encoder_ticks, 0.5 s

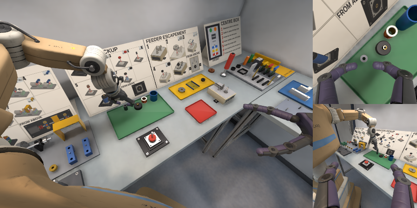R joints 59 50 -45 98 -64 43 141, 369 -127 261, -16 95 -26, 99 15 -5, 126, tips 0 -74 146, 0 74 147. L joints 103 53 -120 110 -60 -18 -113, 434 373 55, 33 7 -94, 22 -97 0, 33, tips 0 25 130, 0 -24 131. Torso joints 529. Base. Camera 92 33 548, 62 28 -74, 41 -91 0
2723,2614,1537,3165,1322,2543,3652,126,0,-74,146,0,74,147,3223,2649,677,3297,1363,1841,758,33,0,25,130,0,-24,131,529,0,0,2048

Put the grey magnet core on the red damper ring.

2724,2614,1537,3165,1322,2543,3652,126,0,-74,146,0,74,147,3203,2654,672,3254,1388,1840,726,33,0,25,130,0,-25,131,529,0,0,2048
